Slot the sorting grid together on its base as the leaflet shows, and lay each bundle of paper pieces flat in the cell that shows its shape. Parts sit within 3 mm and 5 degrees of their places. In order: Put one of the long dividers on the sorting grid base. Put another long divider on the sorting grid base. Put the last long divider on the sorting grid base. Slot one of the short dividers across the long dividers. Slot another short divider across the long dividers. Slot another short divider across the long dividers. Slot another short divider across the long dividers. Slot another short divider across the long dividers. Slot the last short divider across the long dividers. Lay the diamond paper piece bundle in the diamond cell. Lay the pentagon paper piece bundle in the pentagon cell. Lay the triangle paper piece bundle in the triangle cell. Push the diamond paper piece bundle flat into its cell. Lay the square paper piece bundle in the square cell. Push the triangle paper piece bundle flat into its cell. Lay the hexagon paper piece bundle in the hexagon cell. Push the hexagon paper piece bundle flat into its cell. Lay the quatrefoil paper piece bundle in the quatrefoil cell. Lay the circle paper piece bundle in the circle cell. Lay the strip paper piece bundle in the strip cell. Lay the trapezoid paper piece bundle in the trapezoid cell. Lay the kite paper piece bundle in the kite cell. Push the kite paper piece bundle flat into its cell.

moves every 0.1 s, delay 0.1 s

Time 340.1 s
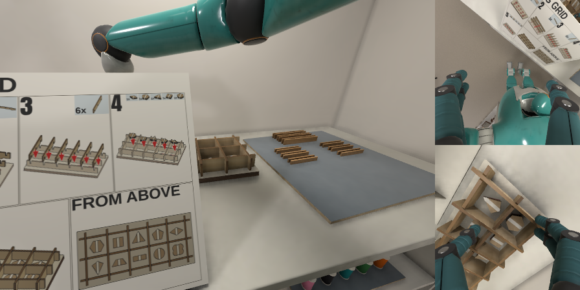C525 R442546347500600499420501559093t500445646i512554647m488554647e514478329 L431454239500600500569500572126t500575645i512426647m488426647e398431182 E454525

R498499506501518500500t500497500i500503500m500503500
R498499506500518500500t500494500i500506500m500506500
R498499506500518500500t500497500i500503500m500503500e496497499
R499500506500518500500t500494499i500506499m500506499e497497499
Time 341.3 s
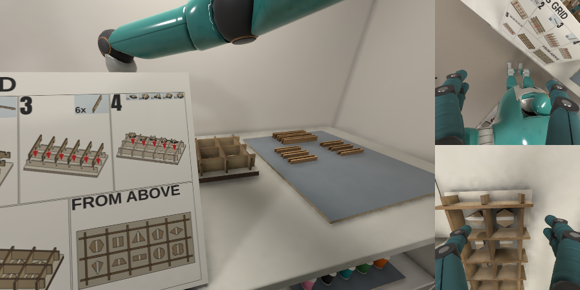C525 R440548354500600500478500598125t500429646i512570647m488570646e509479326 L431454239500600500569500572126t500575645i512426647m488426647e398431182 E454525

R500515502500501500500
R500514501t500497500i500503500m500503500
R499511501
R500507501
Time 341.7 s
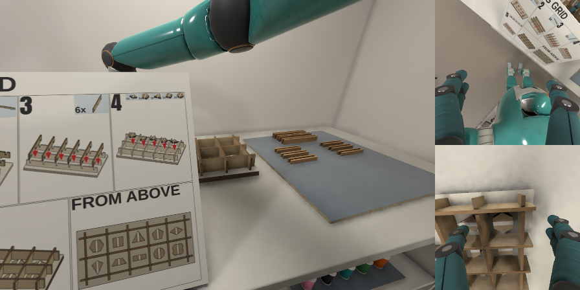C525 R440553355500600500479500598126t500425645i512574646m488574646e507482325 L431454239500600500569500572126t500575645i512426647m488426647e398431182 E454525

hold
R500500500
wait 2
R500502500
R500504500
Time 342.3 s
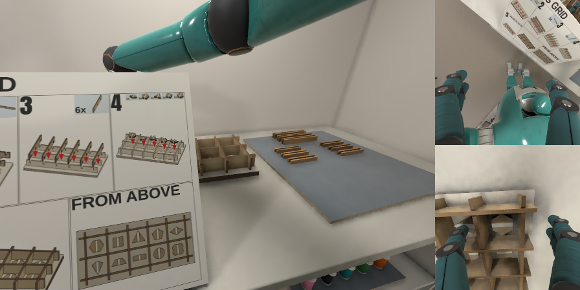C525 R440555355500600500479500598126t500425645i512574646m488574646e507483324 L431454239500600500569500572126t500575645i512426647m488426647e398431182 E454525

R500505500
R499504500
R500502500
R501500499
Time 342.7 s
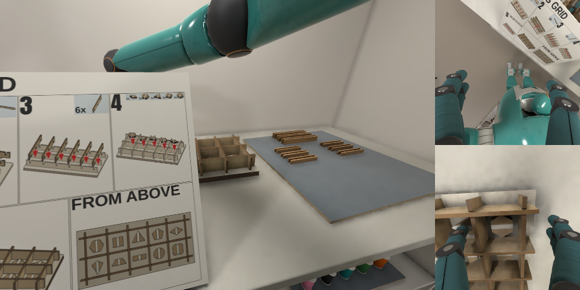C525 R440556355500600500479500598126t500425645i512574646m488574646e506484324 L431454239500600500569500572126t500575645i512426647m488426647e398431182 E454525

R501500499
R501500498
hold
hold
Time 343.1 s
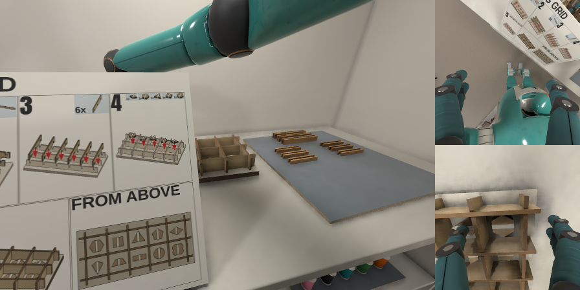C525 R440556355500600500479500598126t500425645i512574646m488574646e507484325 L431454239500600500569500572126t500575645i512426647m488426647e398431182 E454525

hold
R500498500
R500494499
R500489500
R500484500
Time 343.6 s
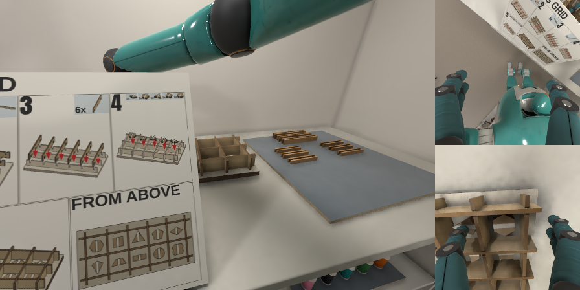C525 R441555354500600500479500598126t500425645i512574646m488574646e508483325 L431454239500600500569500572126t500575645i512426647m488426647e398431182 E454525

R500481500
R501480499
R505477498
R510475497e516483511
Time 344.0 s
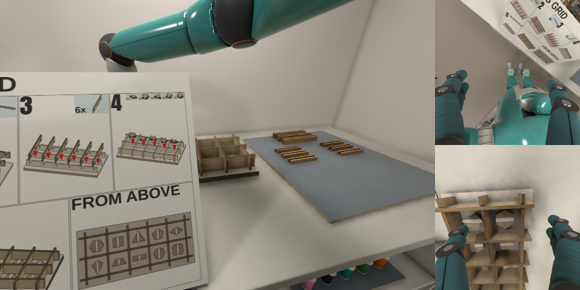C525 R441548354500600500479500598126t500425645i512574646m488574646e510479327 L431454239500600500569500572126t500575645i512426647m488426647e398431182 E454525

R518473495
R524472492
R526472492
R525474492
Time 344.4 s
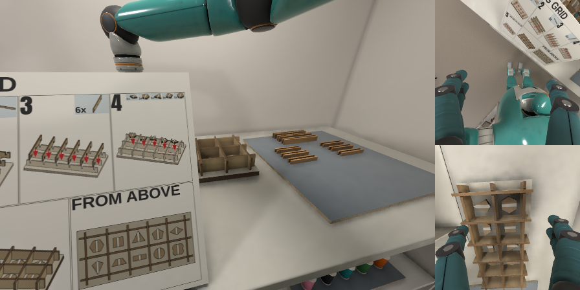C525 R448536352500600500479499598126t500425645i512574646m488574646e520472333 L431454239500600500569500572126t500575645i512426647m488426647e398431182 E454525

R521478494
R517483496
R511489497
R507493498
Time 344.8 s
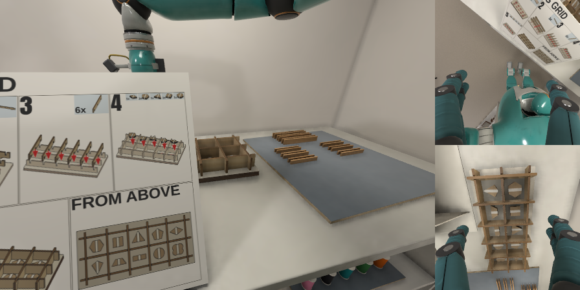C525 R457526349500600500479500598126t500425645i512574646m488574646e531467337 L431454239500600500569500572126t500575645i512426647m488426647e398431182 E454525

hold
R501499500
hold
R500500500
R501500500
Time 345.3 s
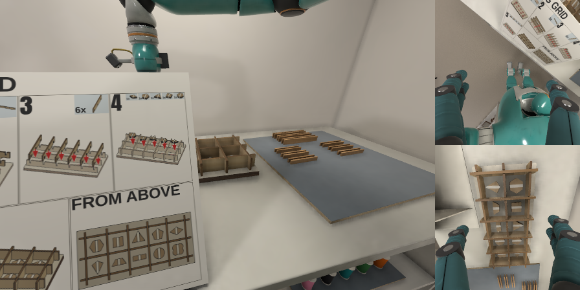C525 R459524349500600500479500598126t500425645i512574646m488574646e533466337 L431454239500600500569500572126t500575645i512426647m488426647e398431182 E454525

R505500501
R511500502
R520499504
R528499505
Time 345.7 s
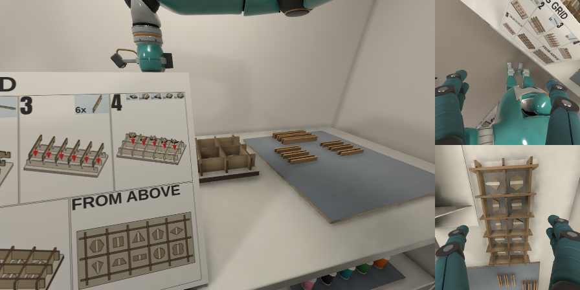C525 R463524349500600500479500598126t500425645i512574646m488574646e535466338 L431454239500600500569500572126t500575645i512426647m488426647e398431182 E454525

R536499507e536492504
R543499508
R546498509
R547497509
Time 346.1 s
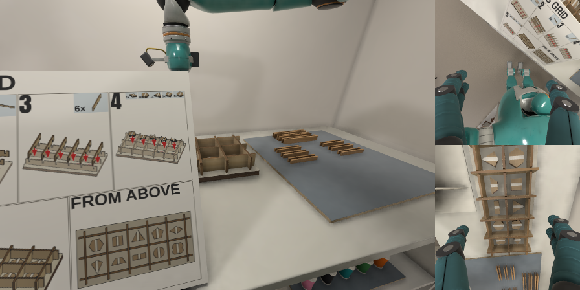C525 R479523353500600500479500598126t500425645i512574646m488574646e550463339 L431454239500600500569500572126t500575645i512426647m488426647e398431182 E454525

R547498508
R546499506
R547500504
R547501503
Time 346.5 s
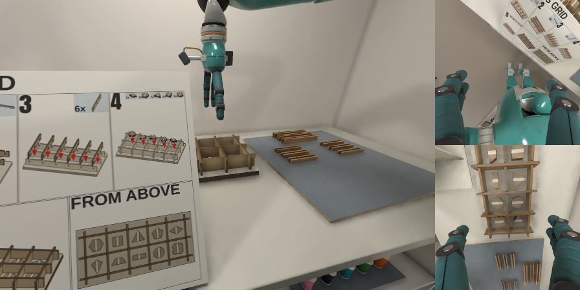C525 R499523356500600500479500598126t500425645i512574646m488574646e569459337 L431454239500600500569500572126t500575645i512426647m488426647e398431182 E454525

R547501502
R547501501
R548501500
R547500500
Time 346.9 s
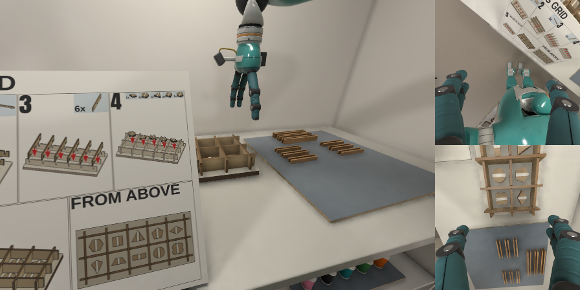C525 R523523357500600500479500598126t500425645i512574646m488574646e590452327 L431454239500600500569500572126t500575645i512426647m488426647e398431182 E454525

R547500498
R548500497
R548500497
R548500496
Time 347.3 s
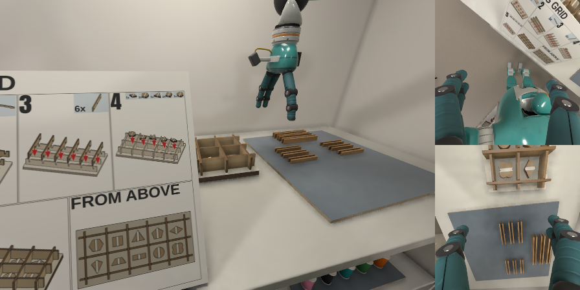C525 R541523356500600500479500598126t500425645i512574646m488574646e600445319 L431454239500600500569500572126t500575645i512426647m488426647e398431182 E454525

R548501496
R548501496e518485471
R544501496e516489474
R539500497
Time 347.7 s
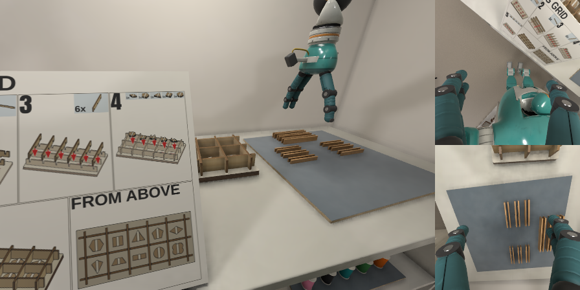C525 R562523354500600500479500598126t500425645i512574646m488574646e609437306 L431454239500600500569500572126t500575645i512426647m488426647e398431182 E454525

R533500497
R526500498
R516500499
R509500499
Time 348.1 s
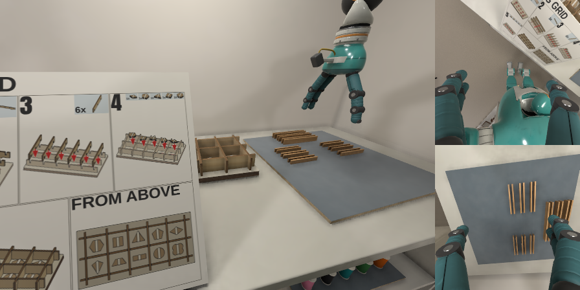C525 R575524353500600500479500598126t500425645i512574646m488574646e613434298 L431454239500600500569500572126t500575645i512426647m488426647e398431182 E454525

R504500500
hold
hold
hold
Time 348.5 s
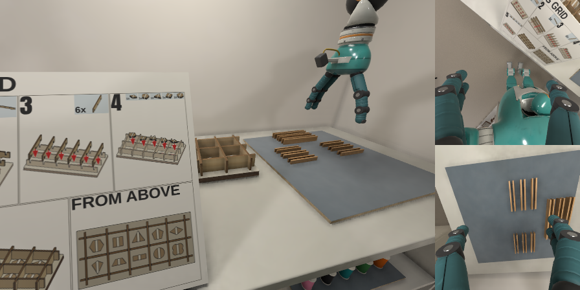C525 R576524353500600500479500598126t500425645i512574646m488574646e613433296 L431454239500600500569500572126t500575645i512426647m488426647e398431182 E454525

hold
hold
hold
hold
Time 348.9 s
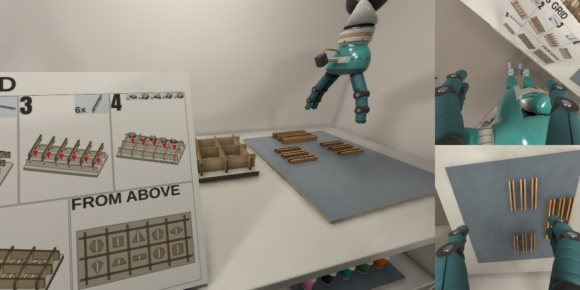C525 R576524353500600500479500598126t500425645i512574646m488574646e613433296 L431454239500600500569500572126t500575645i512426647m488426647e398431182 E454525

hold
hold
hold
hold
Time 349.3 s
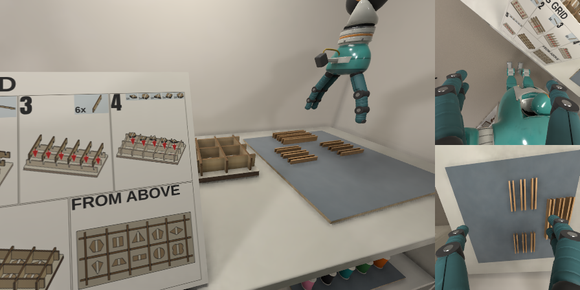C525 R576524353500600500479500598126t500425645i512574646m488574646e613433296 L431454239500600500569500572126t500575645i512426647m488426647e398431182 E454525

done
